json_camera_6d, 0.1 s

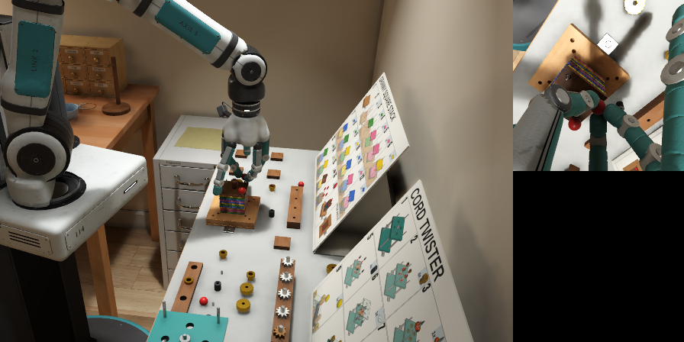R -26 6 1128, -3 87 50, 94 19 -28, 10, tips 0 -13 146, 98 -32 141, 8 10 146, -8 10 146, -89 -29 145. Base. Camera 658, 3 -87 -49
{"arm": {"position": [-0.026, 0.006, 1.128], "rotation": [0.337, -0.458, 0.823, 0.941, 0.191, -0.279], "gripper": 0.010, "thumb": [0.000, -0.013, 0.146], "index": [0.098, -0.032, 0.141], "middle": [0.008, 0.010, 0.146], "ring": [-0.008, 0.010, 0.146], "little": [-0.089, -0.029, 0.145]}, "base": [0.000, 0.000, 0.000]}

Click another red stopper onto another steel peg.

{"arm": {"position": [-0.027, 0.008, 1.128], "rotation": [0.335, -0.458, 0.823, 0.942, 0.190, -0.277], "gripper": 0.000, "thumb": [0.000, -0.007, 0.142], "index": [0.099, -0.032, 0.140], "middle": [0.004, 0.006, 0.144], "ring": [-0.004, 0.006, 0.143], "little": [-0.089, -0.029, 0.145]}, "base": [0.000, 0.000, 0.000]}
